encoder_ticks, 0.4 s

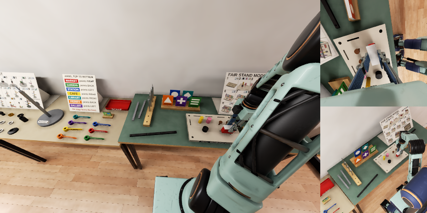R joints 32 20 -5 113 3 47 -128, 380 -253 84, 0 1 -100, -100 1 0, 28. Torso joints 280. Base. Camera 1 140 618, 70 4 -72, 6 -100 0
2410,2279,1991,3338,2080,2580,592,28,280,0,0,2048

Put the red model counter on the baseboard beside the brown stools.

2409,2282,1992,3340,2078,2573,590,17,280,0,0,2048
